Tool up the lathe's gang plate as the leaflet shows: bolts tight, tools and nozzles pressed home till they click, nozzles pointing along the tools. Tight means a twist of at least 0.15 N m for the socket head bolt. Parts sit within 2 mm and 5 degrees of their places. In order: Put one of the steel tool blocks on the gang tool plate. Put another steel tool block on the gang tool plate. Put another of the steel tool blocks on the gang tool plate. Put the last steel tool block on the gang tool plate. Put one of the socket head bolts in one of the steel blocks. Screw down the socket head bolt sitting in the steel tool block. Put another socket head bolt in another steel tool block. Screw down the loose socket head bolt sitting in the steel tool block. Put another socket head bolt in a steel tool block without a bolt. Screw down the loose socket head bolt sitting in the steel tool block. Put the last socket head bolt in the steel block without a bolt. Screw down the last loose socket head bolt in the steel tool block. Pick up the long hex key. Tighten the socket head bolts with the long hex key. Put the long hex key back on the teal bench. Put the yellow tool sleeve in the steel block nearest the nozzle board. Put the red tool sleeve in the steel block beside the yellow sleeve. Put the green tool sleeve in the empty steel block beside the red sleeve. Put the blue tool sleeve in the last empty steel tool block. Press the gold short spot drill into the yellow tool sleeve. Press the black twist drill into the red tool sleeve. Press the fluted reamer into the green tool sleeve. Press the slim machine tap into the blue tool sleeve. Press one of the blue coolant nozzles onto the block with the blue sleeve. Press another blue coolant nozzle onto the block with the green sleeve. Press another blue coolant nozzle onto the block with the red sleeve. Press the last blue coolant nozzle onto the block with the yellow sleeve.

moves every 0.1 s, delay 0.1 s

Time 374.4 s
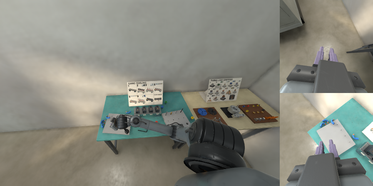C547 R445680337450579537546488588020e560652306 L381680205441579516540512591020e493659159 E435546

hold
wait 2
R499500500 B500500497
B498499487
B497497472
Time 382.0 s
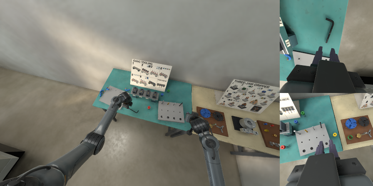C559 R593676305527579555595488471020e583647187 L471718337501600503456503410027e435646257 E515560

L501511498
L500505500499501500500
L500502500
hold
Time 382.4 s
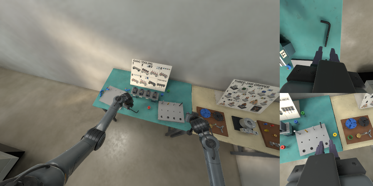C559 R593676305527579555595488471020e583648187 L472723337500600500448500414027e435644261 E515560

hold
hold
hold
L501508501500500500486
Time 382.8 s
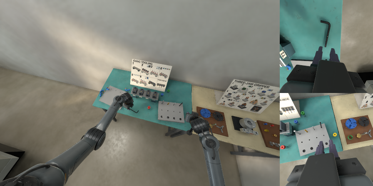C559 R593676305527579555595488471020e583648187 L472723337500600500448500415027e435644261 E515560

L503515501
L502516501
L501515501
L500514500
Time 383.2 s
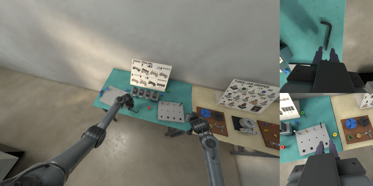C559 R593676305527579555595488471020e583648187 L473729337500600500448500415025e436642263 E515560

L500512500501500500500
L500507500
L500504500
hold
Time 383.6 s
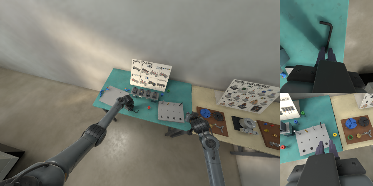C559 R593676305527579555595488471020e583648187 L473733337500600500448500415013e436641265 E515560

L501501500
L500502499
hold
L500501500
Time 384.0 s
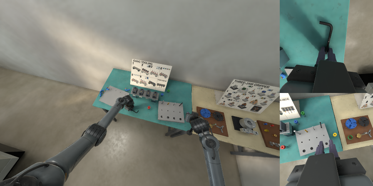C559 R593676305527579555595488471020e583648187 L473734337500600500448500415013e437641266 E515560

L500502500500500500487
hold
hold
hold
hold
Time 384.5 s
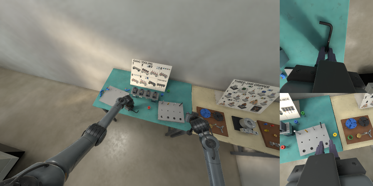C559 R593676305527579555595488471020e583648187 L473734337500600500448500415007e437641266 E515560

hold
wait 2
R494500504504493495514 L500490500
R487500508507486489500 L503476499501498500500
R483500508510482484500 L516467498503494498500
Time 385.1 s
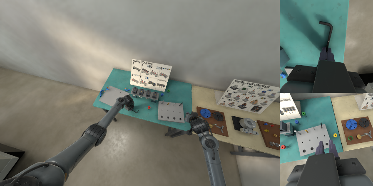C559 R592676306527577559596486474020e587646185 L473732337500600500448500415006e436641265 E515560

R479501509512479483500 L528464497505491495500
R479501508512478481500e524481501 L535463497507489494500
R478500509513478480500e509492503 L538464497508487494500
R478500509513480479500 L538465497508487494500
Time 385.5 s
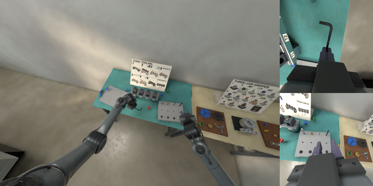C559 R583676310524559577593463500034e605634185 L483717336505600508459510409006e438646256 E515560

R479500509514482478500 L539465497507487494500
R479500509514484478500 L538465497507487493500
R480499508513487479500 L539465497507488492500
R483499506511490482500 L539465496507488492500
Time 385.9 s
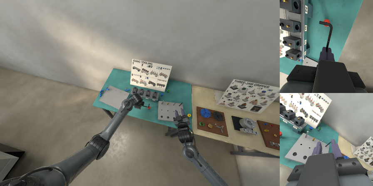C559 R574676315515535593574434513034e604635187 L500701335512597522480524405006e441648250 E515560

R486500505510492485500 L538464497507488492500
R484500506512492482500 L538464497507488491500
R480500507515491477500 L535467497506488491500
R477499508516492476500 L526476497505491494500
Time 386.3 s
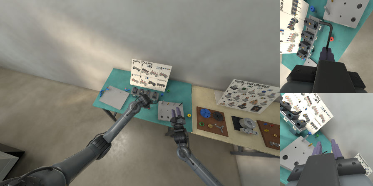C559 R567676317508515599550414509034e599638190 L517685333519592535502535406006e444647251 E515560

R477499508517494475500 L517484499503495496500
R477499507518496475500 L509491500501498498500
R477500506519497475500 L505495500501499499500
R477500506520498475500
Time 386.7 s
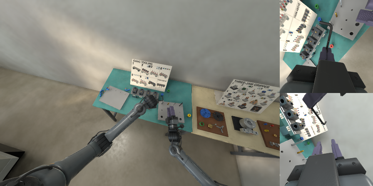C559 R556676321498487599514402488034e590643198 L526677332521589541513539409006e445646254 E515560

R478499506519498477500 L500500500
R483498508513499483500 L500500500500500499500
R491496509507499490500
R495497507504499496500
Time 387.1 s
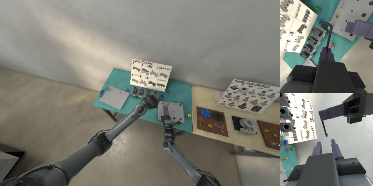C559 R547675324487464592482409462034e576647208 L526677332521588542514540409006e445646254 E515560

R498499504502500498500
R498500502
hold
hold
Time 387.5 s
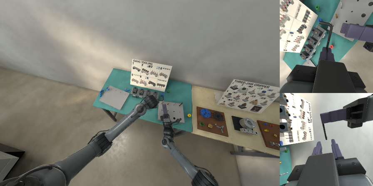C559 R546675326485461591478412459034e573648211 L526677332522588542514539409006e445646254 E515560

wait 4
R500500499
hold
hold
hold
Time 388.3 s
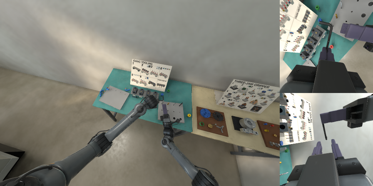C559 R546675325485461591478412459034e574648211 L526677332522588542514539409006e445646254 E515560

R498497506500500500488
R497495512
R497494515501500500500
R496494514
